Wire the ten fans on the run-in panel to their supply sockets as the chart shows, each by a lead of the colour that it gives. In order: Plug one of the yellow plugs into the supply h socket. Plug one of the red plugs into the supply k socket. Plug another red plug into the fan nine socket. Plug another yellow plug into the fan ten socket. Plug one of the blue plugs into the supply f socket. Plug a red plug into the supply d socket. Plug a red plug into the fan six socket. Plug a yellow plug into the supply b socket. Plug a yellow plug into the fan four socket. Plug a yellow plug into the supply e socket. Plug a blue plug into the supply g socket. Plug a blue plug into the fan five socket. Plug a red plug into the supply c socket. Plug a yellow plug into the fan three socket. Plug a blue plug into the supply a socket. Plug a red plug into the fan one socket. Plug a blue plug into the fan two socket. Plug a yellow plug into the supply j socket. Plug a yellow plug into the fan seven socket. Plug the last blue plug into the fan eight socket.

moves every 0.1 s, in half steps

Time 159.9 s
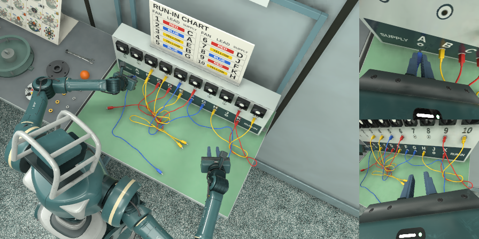C565 R548849383500553585600500500024e522826265 L456887488532571563589500455011e364847447

hold
L502504502
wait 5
L502498500
hold
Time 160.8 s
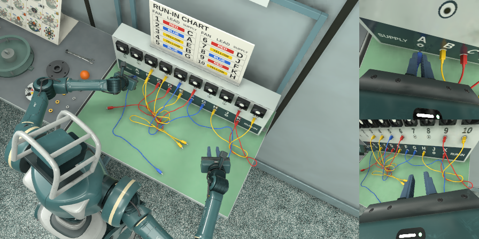C565 R548849383500553585600500500024e522826265 L457888489532571563589500455011e365848446

hold
hold
L500500506
L500500512
L502500516
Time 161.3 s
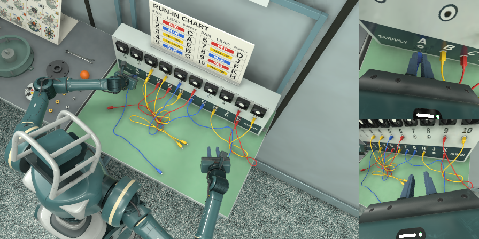C565 R548849383500553585600500500024e522826265 L457888490532571563589500455011e365848446

L506500516
L510500516
L508502518
L508502518
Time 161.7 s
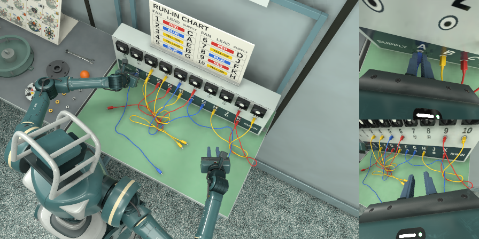C565 R548849383500553585600500500024e522826265 L458888493532571562589500455011e367848446

L508502518502500500500
hold
hold
L502502504
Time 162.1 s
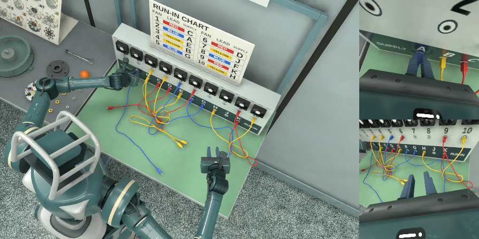C565 R548849382500553585600500500024e522826265 L459888494531571562589500455011e368848446

L500502500
L500502498
hold
hold
hold
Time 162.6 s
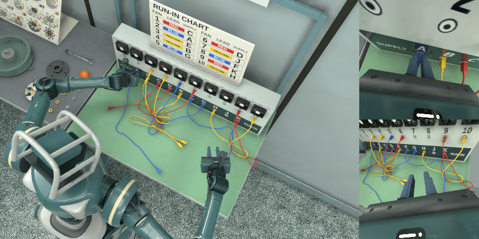C565 R548849383500553585600500500024e522826265 L459888493532571563589500455011e367848446

L500500498500500500515
L500500498500500500513
L500500500
hold
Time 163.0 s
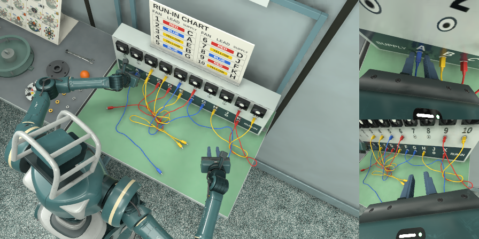C565 R548849383500553585600500500024e522826265 L459888493532571563589500455024e367848446

R496500502500498500500 L498498500
R472498516498492500500 L494490492
R442498534496482500500 L486478484
R414504548490470500500 L466464474498504500500
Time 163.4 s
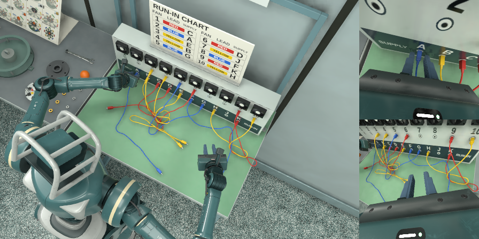C565 R542849386494554584600500507024e524826268 L457885491532571563589500455024e366847447

R400510552486460498500 L446454466496512502500e432470504
R394514552484456496500 L424448462492520506500
R396514548482456494500 L412448462488524508500
R398514548482456494500 L404450468492528506500
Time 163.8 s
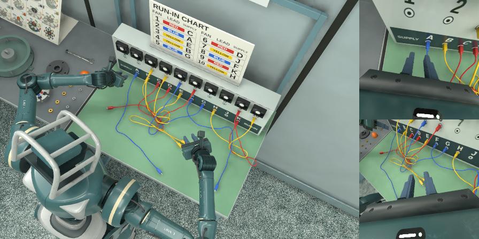C565 R520852397472564571593500537024e535828283 L443875484537575555583500444024e348841446

R400514550484456494500 L402452474498530500500
R402516554488456492500 L402454480510528490500
R404518558490456492500e528510628 L404454482520528480500
R408520562492456492500e516506632 L404458482524528474500
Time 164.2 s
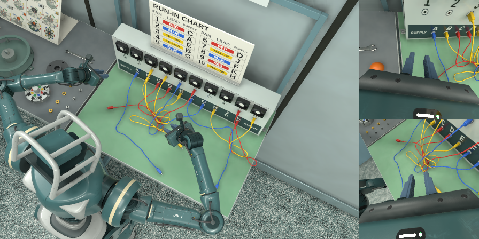C565 R499855408455573552576501565024e543831309 L422865479553568551569500428024e320836435

R412520564494456494500e504510630 L402460482522524472500
R414522568498456498500e490514634 L398460482516516480500
R418524570500456500500e478516630 L394460484508510490500
R422526574500458500500e468516624 L392466490
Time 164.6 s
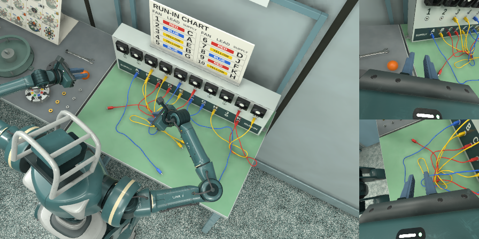C565 R480860423443575532550501587024e541834337 L400857475568553550560500420024e297829410

R424526576502458502500 L392470494
R426528576502456504500 L392472496
R430530574502458506500 L394474500
R430538572502458506500 L404484504e482498434
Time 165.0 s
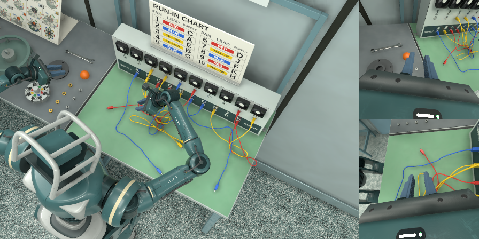C565 R466865437434574515523501597024e529838363 L379851473568553550559500420024e289824390

R432544568502458506500 L422492506e490508456
R434556562502460504500 L456496506
R440564550502464502500 L486500502500500500500
R450568532500478502500
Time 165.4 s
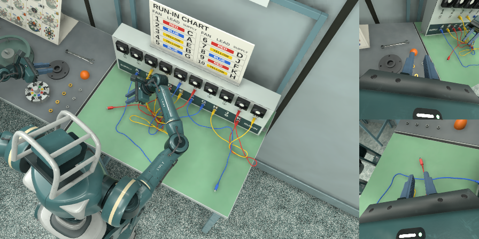C565 R451876451430571494492501600024e507842383 L366849474568553550559500419024e288825384

R462568516500492500500 L500500500
R482544506
hold
hold
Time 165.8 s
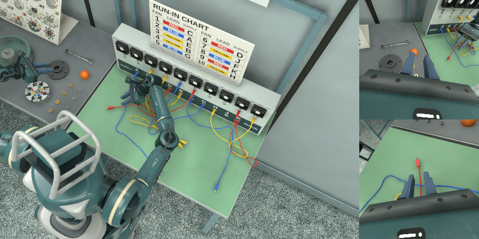C565 R444887454430571489485501599024e500846386 L366849474568553550559500419024e288825384

hold
hold
hold
L500502500
hold
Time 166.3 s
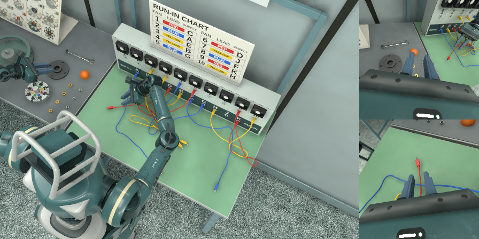C565 R444887454430571489486501599024e501846386 L366849474568553550559500419024e288825384

hold
L500500502
hold
hold
R476512496500498500500
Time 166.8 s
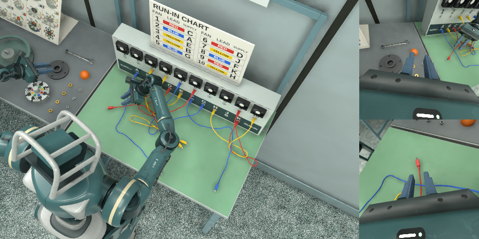C565 R444887454430571489486501599024e501846386 L366849475568553550559500419024e288825384

R452526490500496500500
R440536488500494500500
R446540490500494500500
R456540494
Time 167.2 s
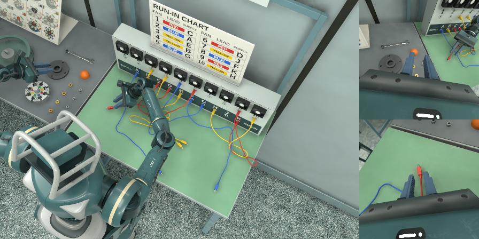C565 R433893452431571487482501598024e496850388 L366849475568553550559500419024e288825384

R470534496
R484524496
R492516498
R496508498
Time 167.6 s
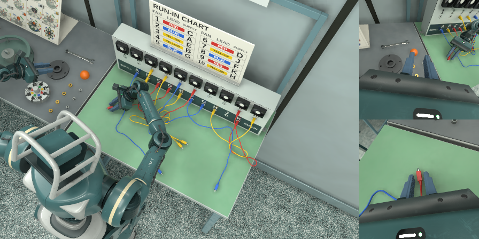C565 R429899451431571486482501598024e493853388 L366849475568553550559500419024e288825384

R498502500
R498502500500500500476
hold
hold
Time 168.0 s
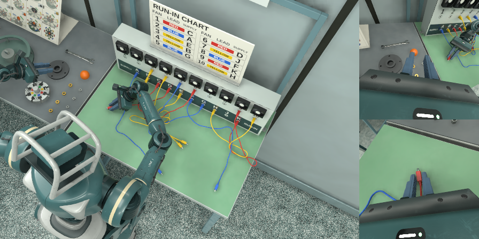C565 R429899451431571487482501598012e493853388 L366849475568553550559500419024e288825384

hold
hold
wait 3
R502488502
R502472502500504500500
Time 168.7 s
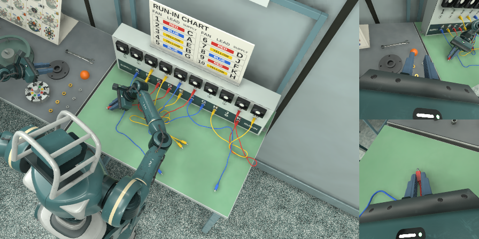C565 R429897451431571487482501598011e493853388 L366849475568553550559500419024e288825384

R502454504496520500500
R502446506492536500500
R502448510490544500500
R500456510488548502500
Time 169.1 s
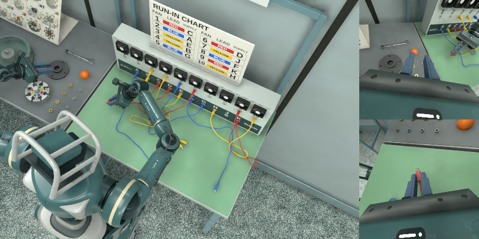C565 R429887453429571502509506599011e501849385 L366849475568553550559500419024e288825384

R496460510488552502500
R494460510488550504500
R494466512490542504500
R496478510492530504500
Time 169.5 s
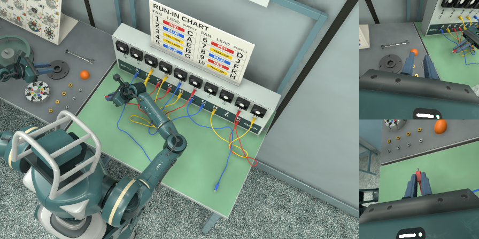C565 R428879455431570520541515590011e508844382 L366849475568553550559500419024e288825384

R498488506496516502500
hold
hold
R500502500500500500500
hold
